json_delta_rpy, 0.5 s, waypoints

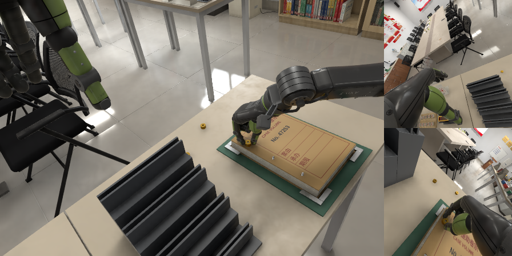R 484 -330 48, 0 -1 -100, 100 -9 0, 1, tips 8 36 125, 22 58 126, 6 45 69, -10 41 63, -22 41 56. L 515 30 450, 0 0 -100, -100 0 0, 96, tips 15 12 123, 21 -106 124, 4 -106 125, -13 -107 122, -28 -104 102. Camera 270 132 567, 49 -57 -66, -83 -53 -16

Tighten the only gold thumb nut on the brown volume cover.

{"right": {"position": {"x": -0.3, "y": -0.3, "z": -0.3}, "grip": 0.02, "thumb": {"thumb_x": 8.0, "thumb_y": -3.2, "thumb_z": 0.0}, "index": {"index_x": -6.8, "index_y": 3.7, "index_z": -0.1}, "middle": {"middle_x": 0.0, "middle_y": -0.1, "middle_z": -0.4}, "little": {"little_x": 0.2, "little_y": 0.0, "little_z": 0.1}}, "left": {"position": {"x": 0.0, "y": -0.2, "z": 0.1}, "rotation": {"roll": -0.1, "pitch": -0.1, "yaw": 0.0}}}
